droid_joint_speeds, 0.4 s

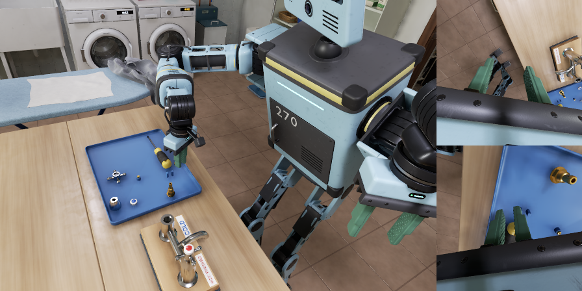R joints 98 45 -86 118 80 -89 -42, 417 -182 926, 1 0 -100, 91 41 1, 16. L joints 152 67 -99 107 -65 112 -91, 389 372 1213, 0 1 -100, 71 -70 0, 50. Torso joints 456. Base. Camera 755 427 1563, -49 -61 -63, -82 57 9

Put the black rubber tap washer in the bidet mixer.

[0.15, 0.20, -0.04, 0.10, 0.15, 0.01, -1.34, 0.82, 0.01, 0.00, 0.00, 0.00, 0.00, 0.00, 0.00, 0.55, -0.002, 0.000, 0.000, 0.000]
